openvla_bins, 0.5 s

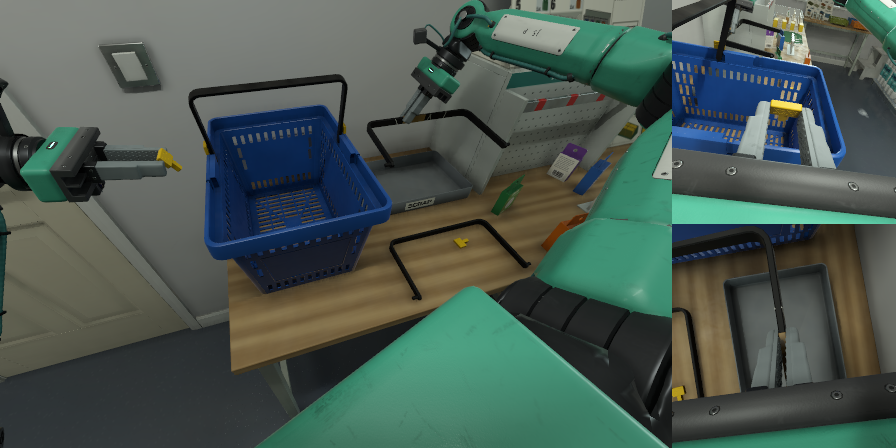R 177 -267 674, -50 65 57, -28 -74 61, 5. L -255 -89 388, 94 -9 33, 30 69 -66, 27. Camera 1382, 0 -70 -72

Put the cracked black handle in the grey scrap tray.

114 146 211 116 130 124 0 128 128 128 128 128 128 0
